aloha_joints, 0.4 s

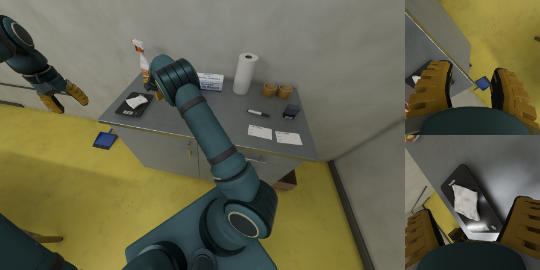R joints -20 58 -37 65 -141 -31 48, 800 -162 125, 58 15 -80, -77 -21 -60, 81. L joints -20 34 -12 69 -13 82 12, 614 142 297, 0 0 -100, 0 100 0, 51. Torso joints 118. Camera 72 -40 606, 50 -32 -80, -54 -84 0
[-0.353, 0.591, -0.208, 1.198, -0.227, 1.427, 0.215, 0.58, -0.341, 1.006, -0.648, 1.141, -2.467, -0.536, 0.839, 0.93, 0.118]

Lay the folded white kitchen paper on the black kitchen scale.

[-0.353, 0.591, -0.208, 1.199, -0.227, 1.426, 0.215, 0.56, -0.242, 1.009, -0.627, 1.082, -2.445, -0.575, 0.761, 0.92, 0.118]
